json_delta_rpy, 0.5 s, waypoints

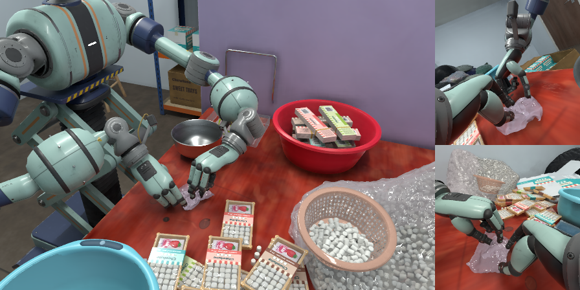R 491 -207 15, 29 38 -88, 78 -63 -2, 20, tips 15 22 124, 15 71 125, 6 43 74, -10 40 66. L 531 -188 24, -16 -39 -91, 35 83 -42, 2, tips 15 -35 124, 16 -59 126, 6 -44 72, -10 -41 63. Camera 816 -736 575, -32 77 -55, 92 39 0

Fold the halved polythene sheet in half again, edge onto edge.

{"right": {"position": {"x": -0.1, "y": -0.1, "z": 0.0}, "rotation": {"roll": -0.2, "pitch": 0.6, "yaw": 0.2}, "grip": 0.07, "thumb": {"thumb_x": 0.9, "thumb_y": 10.7, "thumb_z": -2.0}, "index": {"index_x": 1.1, "index_y": -10.2, "index_z": -2.1}, "middle": {"middle_x": 0.0, "middle_y": 0.0, "middle_z": -3.0}, "ring": {"ring_x": 0.0, "ring_y": 0.0, "ring_z": -3.0}}, "left": {"position": {"x": 2.4, "y": 9.6, "z": -2.0}, "rotation": {"roll": 0.1, "pitch": 0.4, "yaw": -1.4}, "grip": 0.12, "thumb": {"thumb_x": 0.0, "thumb_y": 7.4, "thumb_z": 1.2}, "index": {"index_x": -1.0, "index_y": -7.1, "index_z": 0.0}, "middle": {"middle_x": 0.0, "middle_y": 0.0, "middle_z": 2.1}, "ring": {"ring_x": 0.0, "ring_y": 0.0, "ring_z": 2.2}}}
